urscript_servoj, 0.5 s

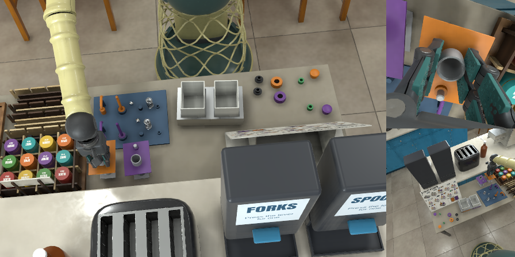R joints 129 24 22 66 -34 -69 8, 929 -365 933, 1 0 -100, 2 -100 0, 31. Torso joints 480. Camera 1534 -13 2289, -46 -3 -89, 5 100 -5
servoj([2.2485, 0.4127, 0.3821, 1.1562, -0.5929, -1.2084, 0.1379])
rq_move(186)
set_torso([0.480])

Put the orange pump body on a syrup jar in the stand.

servoj([2.3690, 0.3770, 0.4155, 1.1789, -0.5692, -1.3203, 0.1946])
rq_move(208)
